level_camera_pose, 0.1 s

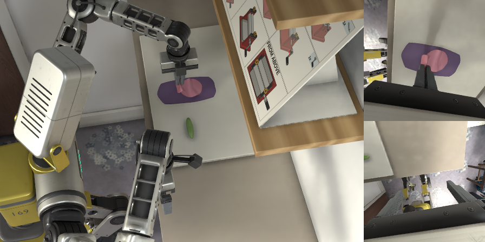R -83 1212 621, 0 100 0, 23 0 -97, 110. L -46 1358 1075, 0 100 0, 99 0 17, 4. Base. Camera 2274, -2 83 56, 100 3 0
R479803405500600500523500403110 L489839519500600500599500517004 B500500500

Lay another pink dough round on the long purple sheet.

L489839519500600500599500517034
